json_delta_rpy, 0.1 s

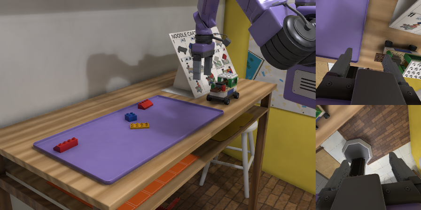R 401 -257 303, 0 0 -100, 0 -100 0, 94. L 535 127 131, 0 -1 -100, 41 -91 1, 74. Camera -408 861 424, 82 -47 -34, -49 -87 0

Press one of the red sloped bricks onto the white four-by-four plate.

{"left": {"position": {"x": -5.0, "y": 26.9, "z": -2.8}}}
